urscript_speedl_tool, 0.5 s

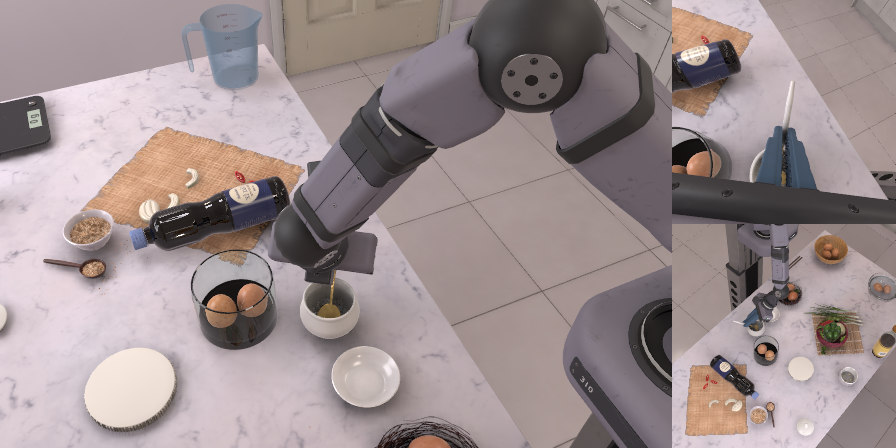R 1 711 595, 11 82 56, 98 -1 -18, 6. Camera 809, 0 73 68, 100 0 0

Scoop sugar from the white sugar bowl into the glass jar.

speedl(in_tool([0.005, 0.001, 0.015, 0.00, -0.45, 0.00]), a=5)
rq_move(254)
